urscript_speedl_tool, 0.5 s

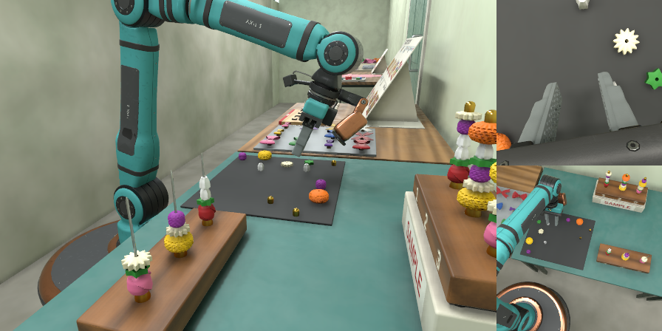R 112 226 781, -36 93 10, 30 1 96, 38. Camera 301, -1 32 95, 100 4 0

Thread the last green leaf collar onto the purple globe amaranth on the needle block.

speedl(in_tool([-0.022, 0.130, 0.014, 0.00, 0.00, 0.00]), a=5)
rq_move(166)
